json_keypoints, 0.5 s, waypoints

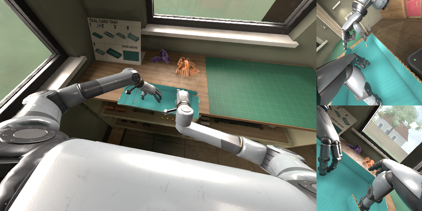R 501 -53 864, 42 0 -91, 91 1 42, 71, tips 17 -13 122, 29 105 124, 6 44 75, -13 40 67. L 500 130 817, -1 -3 -100, -5 100 -3, 96, tips 17 11 121, 29 -106 123, 6 -107 125, -18 -107 121. Base. Head 10 60. Camera 111 10 1424, 49 9 -86, 17 -98 0
{"right": {"points": [451.0, -53.2, 972.6, 460.3, -53.5, 844.6, 542.7, -52.9, 882.9], "thumb": [17.4, -13.1, 121.8], "index": [28.9, 104.8, 123.9], "middle": [5.6, 43.6, 75.1], "ring": [-13.1, 40.1, 66.9]}, "left": {"points": [501.0, 133.5, 936.6, 496.9, 187.6, 814.8, 502.7, 71.8, 818.4], "thumb": [17.2, 10.6, 121.4], "index": [29.1, -106.0, 123.5], "middle": [5.6, -107.3, 124.5], "ring": [-18.0, -107.0, 121.0]}, "base": [0.0, 0.0, 0.000], "head": [0.175, 1.048]}

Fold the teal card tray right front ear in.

{"right": {"points": [458.4, -58.0, 971.7, 467.2, -58.5, 843.7, 549.8, -57.9, 881.6], "thumb": [16.5, -13.3, 121.7], "index": [29.2, 104.9, 123.9], "middle": [5.6, 43.6, 75.2], "ring": [-13.1, 40.1, 67.0]}, "left": {"points": [500.0, 136.7, 915.5, 493.3, 188.5, 795.2, 497.2, 83.0, 795.9], "thumb": [13.5, 7.8, 122.4], "middle": [5.6, -92.3, 126.6]}, "head": [0.172, 1.046]}
